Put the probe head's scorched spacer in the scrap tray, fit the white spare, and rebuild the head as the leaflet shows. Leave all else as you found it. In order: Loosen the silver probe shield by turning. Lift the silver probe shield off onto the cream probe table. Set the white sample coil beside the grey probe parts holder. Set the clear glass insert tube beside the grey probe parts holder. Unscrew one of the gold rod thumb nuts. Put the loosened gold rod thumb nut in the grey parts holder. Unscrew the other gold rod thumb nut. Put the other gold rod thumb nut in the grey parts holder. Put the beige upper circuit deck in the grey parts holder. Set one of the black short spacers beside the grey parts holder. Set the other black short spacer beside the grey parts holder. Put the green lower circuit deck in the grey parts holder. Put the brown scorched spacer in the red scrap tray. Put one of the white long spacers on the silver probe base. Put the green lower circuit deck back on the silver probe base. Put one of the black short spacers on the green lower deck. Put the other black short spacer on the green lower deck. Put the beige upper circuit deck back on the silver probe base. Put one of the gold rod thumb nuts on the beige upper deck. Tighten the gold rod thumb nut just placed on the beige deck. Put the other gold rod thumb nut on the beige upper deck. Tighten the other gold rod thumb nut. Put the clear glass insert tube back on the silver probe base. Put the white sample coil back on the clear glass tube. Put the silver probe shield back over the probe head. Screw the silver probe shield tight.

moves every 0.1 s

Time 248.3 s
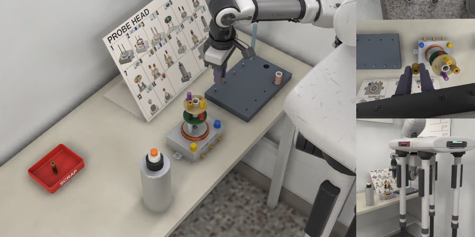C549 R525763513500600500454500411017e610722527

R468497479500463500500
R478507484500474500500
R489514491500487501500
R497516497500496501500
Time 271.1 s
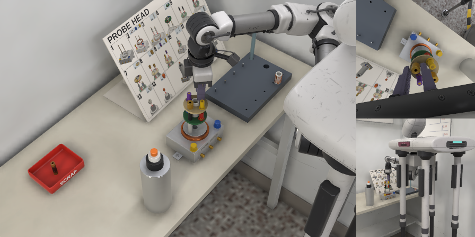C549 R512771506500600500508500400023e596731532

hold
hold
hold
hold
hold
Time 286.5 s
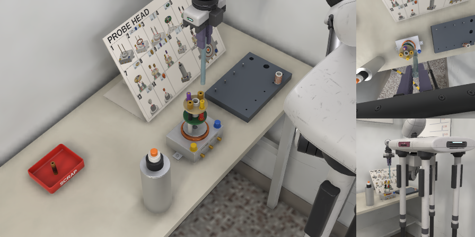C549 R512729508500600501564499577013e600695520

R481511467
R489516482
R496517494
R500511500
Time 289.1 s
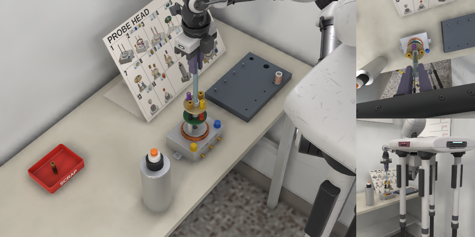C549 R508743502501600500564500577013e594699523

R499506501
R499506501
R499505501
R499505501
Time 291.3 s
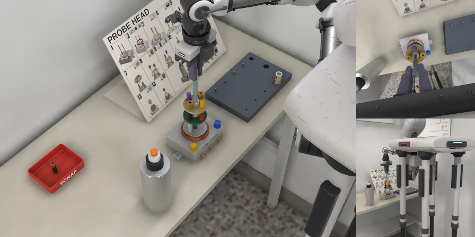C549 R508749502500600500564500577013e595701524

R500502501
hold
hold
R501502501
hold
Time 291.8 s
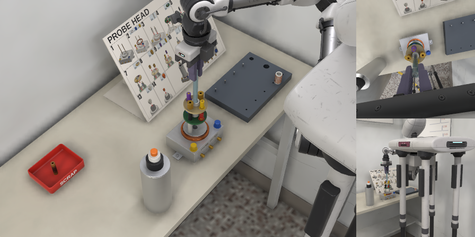C549 R508750502500600500564500577013e595701524

R500503500
R500503500
hold
R500502501
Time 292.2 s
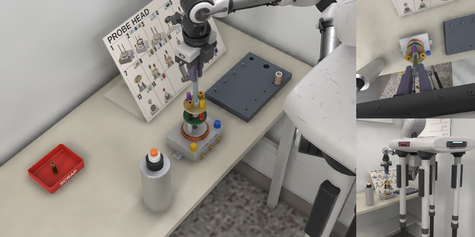C549 R508750502500600500564500577013e595701525

R500502500499500500500
R500502500
R500502500
R500503500
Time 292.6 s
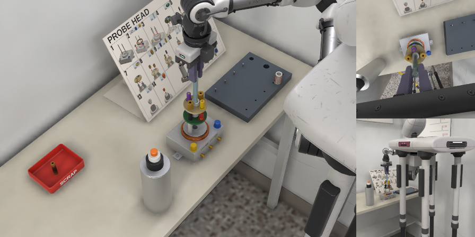C549 R508751502499600500564501577013e595702525

hold
R500502500
R500502500500500499500
R500502500
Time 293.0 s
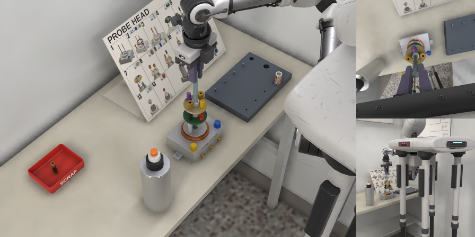C549 R508751502500600500564500577013e595702525

R500502500
R500503500
hold
hold
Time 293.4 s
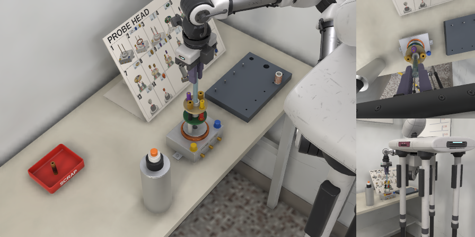C549 R508752502500600500564500577013e595702525

hold
R500502500500500500500
R500503500
hold
R500502500
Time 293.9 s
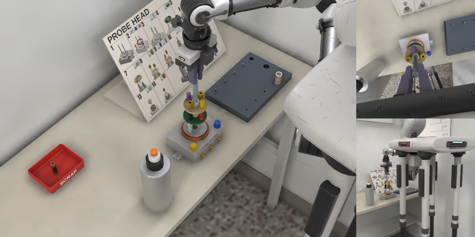C549 R508752502499600500564500577013e595702525

hold
R500502501
R500502501
hold
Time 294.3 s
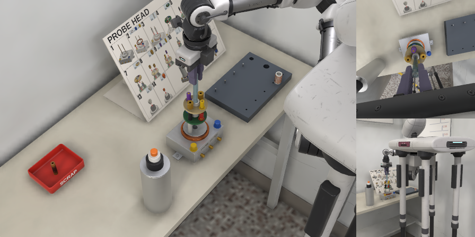C549 R508753502499600500564500577013e595703525

R500502500
R500503500
hold
R500502500
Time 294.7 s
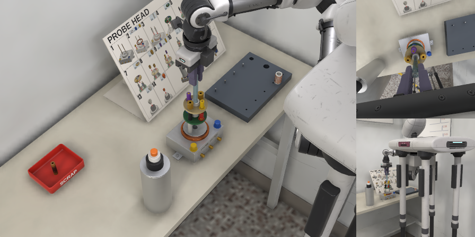C549 R508754502499600500564500577013e596703525

hold
R500502500
hold
R500502501
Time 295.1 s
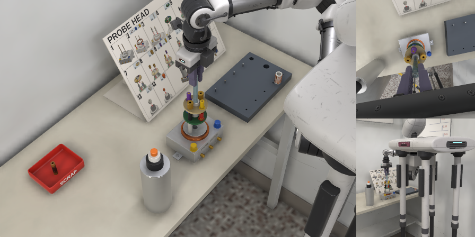C549 R508754502499600500564500577013e595703525

hold
R500502500
R500502500
R500502500
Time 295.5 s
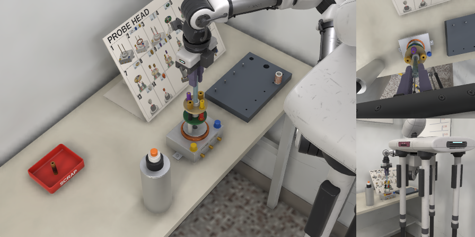C549 R508755502499600500564500577013e595703525

R500502500
R500502500
R500502501
R500502500
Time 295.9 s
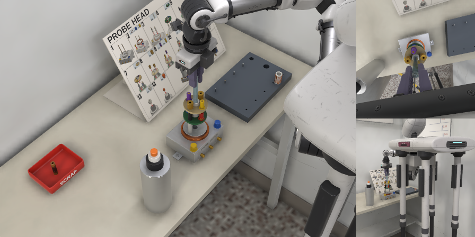C549 R508755502499600500564500577013e595703525

R500502500
R500503500
R500502500500500499500
R500502500
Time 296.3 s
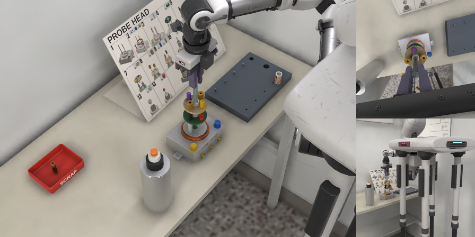C549 R508756502500600500564500577013e595704526

hold
R500502501
R500502500
R500503500
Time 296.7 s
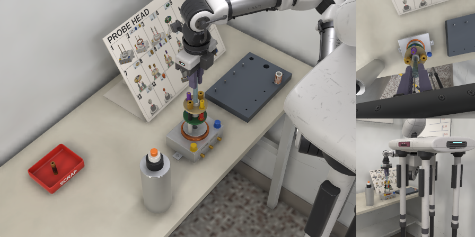C549 R508756502500600500564500577013e595704526

R500503500500500500500
hold
R500501500
R500502500
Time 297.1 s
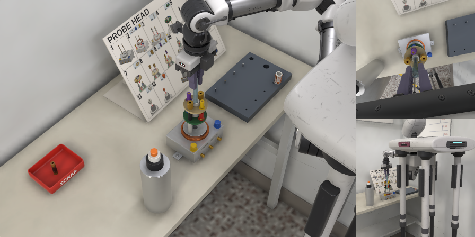C549 R508757502499600500564500577013e595704526

hold
R500502500
hold
R500502500
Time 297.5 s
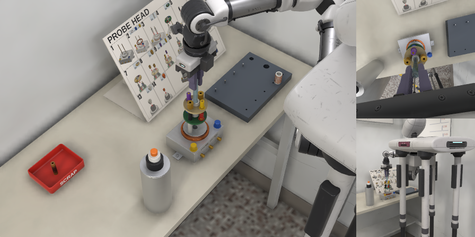C549 R508758502499600500564500577013e595704526

hold
R500502501
hold
R500502500
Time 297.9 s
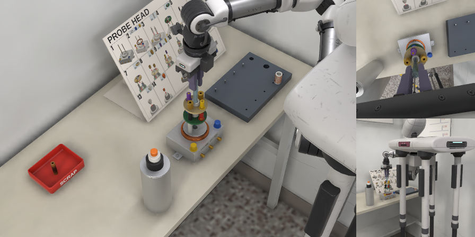C549 R508759502499600500564500577013e596705526

R500502500
R500502500
hold
R500502500
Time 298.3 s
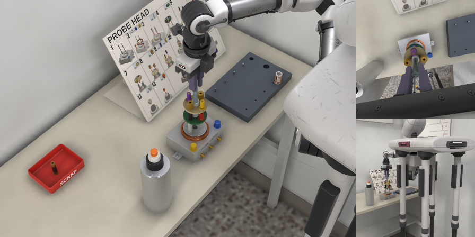C549 R508759502499600500564500577013e595705526

hold
R500502501500500499500
hold
R500502500
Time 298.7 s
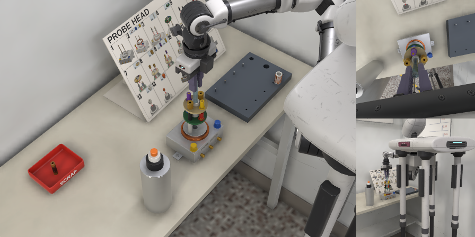C549 R508760502500600500564500577013e595705526

hold
hold
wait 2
R500503501
R500506501
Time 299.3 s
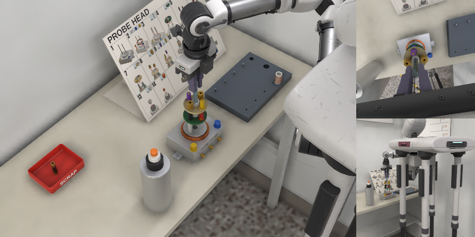C549 R508760502500600500564500577013e595705526

R500507501
R500507501
R500507501
R500507501
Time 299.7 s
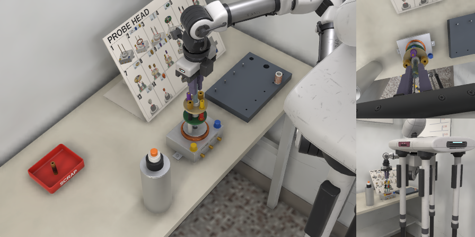C549 R508763502500600500564500577013e595706527

R500507501
R500507501
R500507501
R500507501
